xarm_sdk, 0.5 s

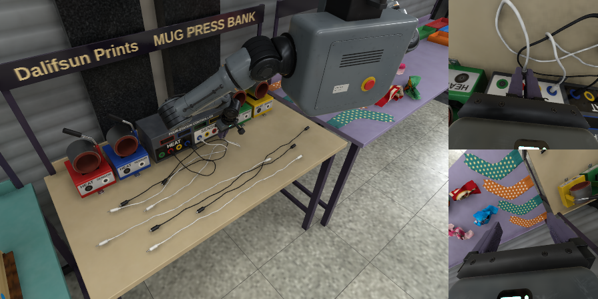R 541 -374 1342, 0 0 -100, 0 100 0, 94. L 360 269 855, 33 12 -93, -34 94 0, 11. Base. Camera -694 587 1730, 71 -22 -66, -30 -95 0
right.set_servo_cartesian([541.0, -374.0, 1342.5, -180.0, 0.0, 180.0])
right.set_gripper_position(850)
left.set_servo_cartesian([359.8, 269.2, 855.2, 179.8, 20.8, -160.0])
left.set_gripper_position(96)
base.move(0.0, 0.0, 0.0)

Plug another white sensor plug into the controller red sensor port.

right.set_servo_cartesian([540.7, -374.0, 1342.3, -180.0, 0.0, 180.0])
left.set_servo_cartesian([377.2, 275.7, 853.3, 179.9, 20.9, -160.2])
left.set_gripper_position(0)
base.move(-0.1, 0.0, 0.0)
